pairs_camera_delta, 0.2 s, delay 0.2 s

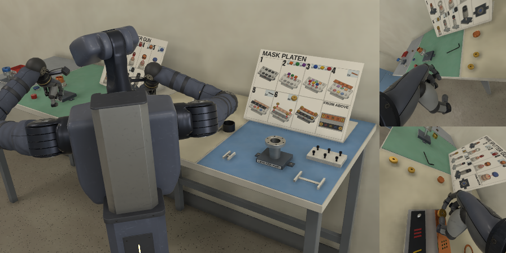R -187 -82 1790, 5 89 46, -39 -40 83, 10, tips 15 29 107, 20 64 109, 6 45 63, -10 43 56, -22 42 51. L -542 -93 1709, 5 89 45, 0 45 -89, 26, tips 16 -18 107, 16 -76 108, 6 -43 74, -10 -40 66, -21 -39 59. Base. Camera 785, -5 -89 -45

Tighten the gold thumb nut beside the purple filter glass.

R: position x=+0 y=+1 z=+0 rotation rx=+0.1 ry=+0.3 rz=+0.1 grip=+12 thumb thumb_x=+0 thumb_y=-8 thumb_z=-1 index index_x=-1 index_y=+9 index_z=-1 middle middle_x=+0 middle_y=-1 middle_z=+5 ring ring_x=+0 ring_y=-2 ring_z=+2 little little_x=+0 little_y=-2 little_z=+2 | L: position x=+0 y=+0 z=+0 grip=+1 thumb thumb_x=-1 thumb_y=+0 thumb_z=+0 index index_x=+0 index_y=+0 index_z=+0 middle middle_x=+0 middle_y=+0 middle_z=+0 ring ring_x=+0 ring_y=+0 ring_z=+0 little little_x=+0 little_y=+0 little_z=+0 | base forward=+0 left=+0 turn_left=+0.0
